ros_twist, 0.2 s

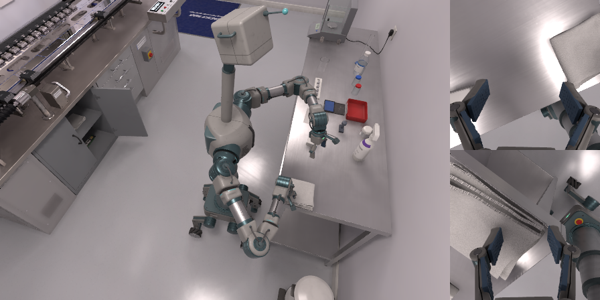R 372 -154 933, 25 15 -96, -82 -50 -29, 63. L 481 84 1084, 24 -15 -96, -52 -85 0, 94. Base. Camera 190 -814 2213, -14 57 -81, 97 24 0

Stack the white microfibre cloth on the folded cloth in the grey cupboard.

right_twist: {linear: {x: -0.001, y: 0.000, z: -0.008}, angular: {x: 0.00, y: 0.00, z: 0.00}}
right_gripper: {position: 0.063}
left_twist: {linear: {x: 0.000, y: 0.000, z: 0.000}, angular: {x: 0.00, y: 0.00, z: 0.00}}
left_gripper: {position: 0.094}
cmd_vel: {linear: {x: 0.000, y: 0.000}, angular: {z: 0.00}}
